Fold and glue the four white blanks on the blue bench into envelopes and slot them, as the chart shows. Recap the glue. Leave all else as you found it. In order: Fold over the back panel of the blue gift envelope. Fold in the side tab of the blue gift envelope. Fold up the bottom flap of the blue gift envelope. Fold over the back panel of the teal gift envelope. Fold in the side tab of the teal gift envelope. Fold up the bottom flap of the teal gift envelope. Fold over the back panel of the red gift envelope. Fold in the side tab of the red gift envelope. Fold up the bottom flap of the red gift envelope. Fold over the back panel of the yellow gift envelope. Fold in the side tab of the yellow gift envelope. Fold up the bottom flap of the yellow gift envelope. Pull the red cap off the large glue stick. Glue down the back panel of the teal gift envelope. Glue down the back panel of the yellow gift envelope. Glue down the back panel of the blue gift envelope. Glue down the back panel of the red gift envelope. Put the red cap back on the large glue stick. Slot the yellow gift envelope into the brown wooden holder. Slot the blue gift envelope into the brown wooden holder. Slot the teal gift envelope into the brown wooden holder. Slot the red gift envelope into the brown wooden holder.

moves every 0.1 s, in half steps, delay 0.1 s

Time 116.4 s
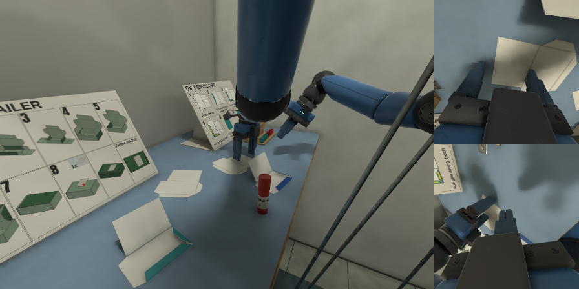C520 R558560429446584507583555488000e614521348 L524578422492600503428496431077e521512341

L496494491519504518500
L496494491519504518500
L497496493517504517500
L497504495512502510500
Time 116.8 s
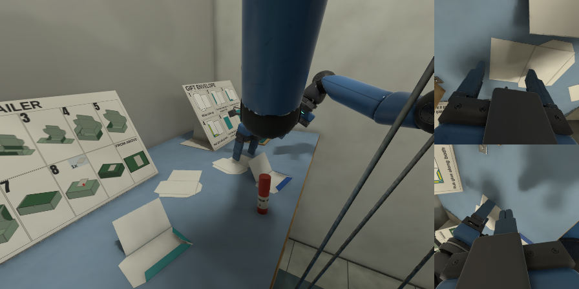C520 R558560429446584507583555488000e614521348 L524576421479596518426496433077e523517332

L498512498
L500514500
L500512500
L494506497
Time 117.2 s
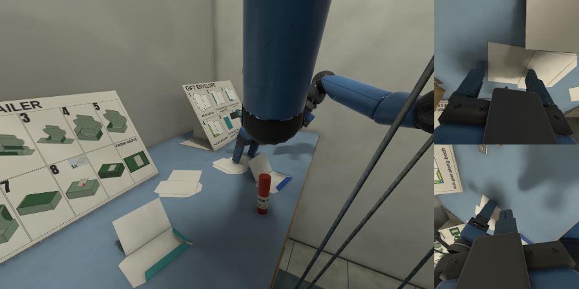C520 R558560429446584507583555488000e614521348 L523579420478596520426497433076e523517330

L491506494
L489504492
L486508489
L486526489497500504500
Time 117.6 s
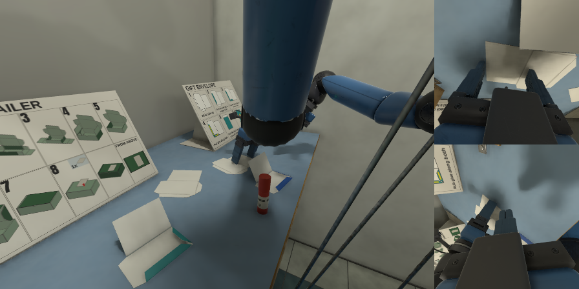C520 R558560429446584507583555488000e614521348 L522579420479595521426498433077e522518329

L488544488495500505500
L486548487
hold
hold
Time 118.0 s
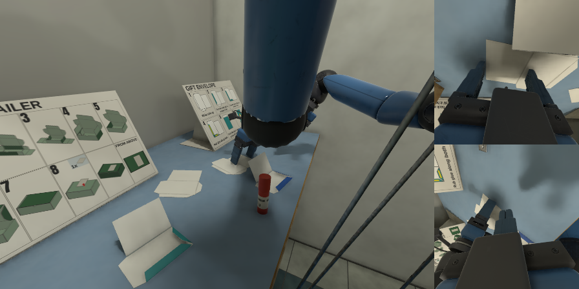C520 R558559428446584508583555488000e614520348 L522579420479595523426500433077e522518329

hold
L487546485489498506496
L487544485
hold
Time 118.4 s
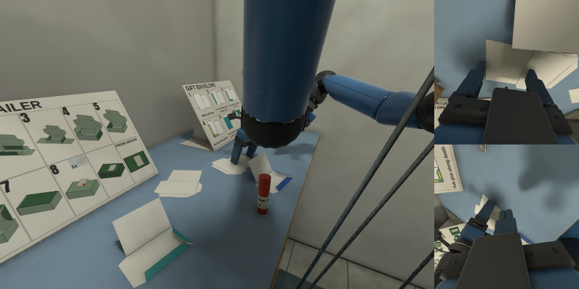C520 R558560428446584508583555488000e614521348 L522579420479595523426500433077e521518329

L487544485489498506506
hold
hold
hold
hold
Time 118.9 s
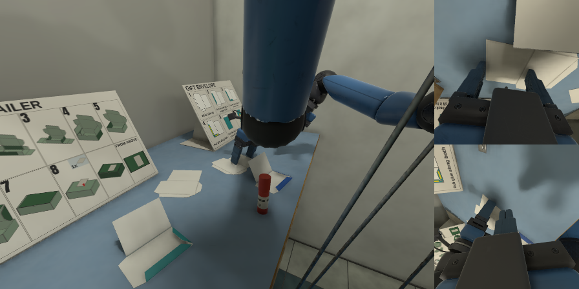C520 R558560428446584508583555488000e614521348 L522579420480595522426500433076e521518329

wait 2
L487540485496498501500
L488536488501500496500
L488536488501500494500
L490534488503500493500
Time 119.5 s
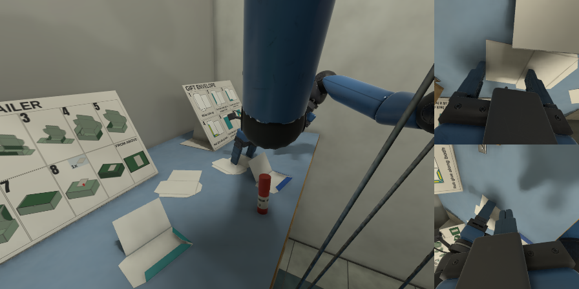C520 R558560429446584507583555488000e614521348 L522579420480595523426501433075e521518328

L490534488503500493500
L490536488503500493500
L490536488503500493500
L490534488504500491500
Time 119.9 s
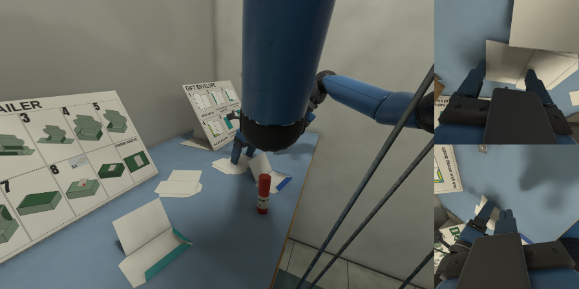C520 R558560428446584508583555488000e614521348 L522579420482595525426504433075e521519327

L490532488504500489500
L490530488506500489500
L490526488509500487500
L490522488511500484500
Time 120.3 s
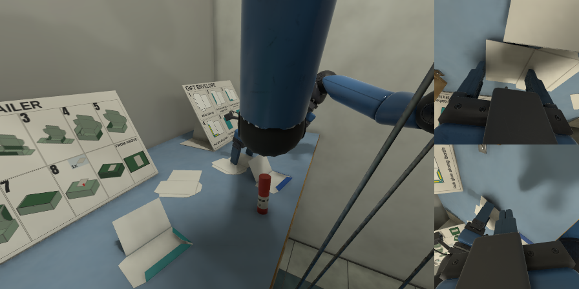C520 R558560428446584507583555488000e614521348 L522578419488594531427512433075e519520323

L492518488514500482500
L492516490513500484500
L492518490506500489500
hold
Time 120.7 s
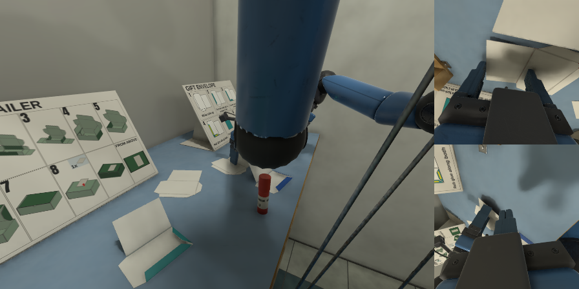C520 R558560428446584507583555488000e614521348 L521576419498592539428526435074e518521317

L493522493498500498514
hold
hold
hold
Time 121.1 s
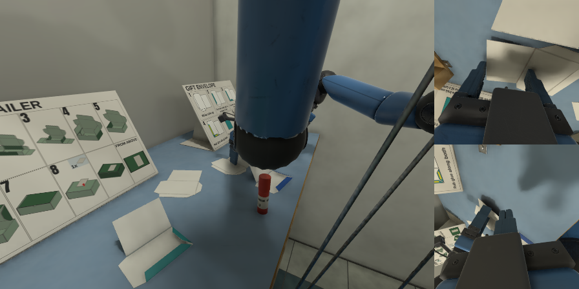C520 R558560429446584507583555488000e614521348 L522576419498592539428526435077e518521317

L492524490498498500496
hold
L490526486498500500500
L492524488
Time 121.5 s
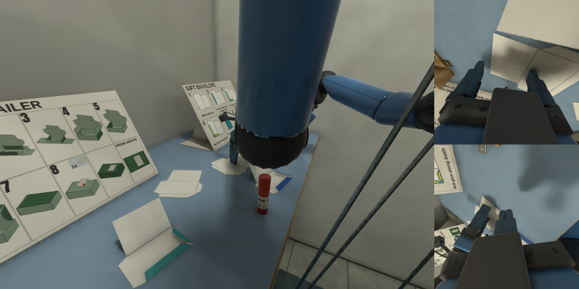C520 R558560429446584507583555488000e614521348 L521576419497592539429525435073e518521317

hold
L497520493
L497508493
L497496493
